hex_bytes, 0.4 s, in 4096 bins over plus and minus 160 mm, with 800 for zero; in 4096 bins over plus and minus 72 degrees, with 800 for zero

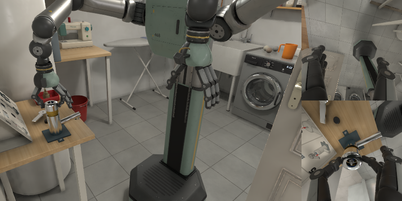R -403 421 781, 0 100 0, 97 0 25, 46, tips 0 -33 144, 23 78 145, 0 31 146, -23 78 145. L 126 241 556, 0 100 0, -73 0 69, 126, tips 0 76 145, 23 -74 147, 0 -74 147, -23 -74 147. Base. Camera 573, 2 44 90, 100 -5 0

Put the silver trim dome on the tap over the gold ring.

7F87FC877800800800C15800800800800800800800800800800800800800800800800800800000800800800800800800800800800800800800800800800
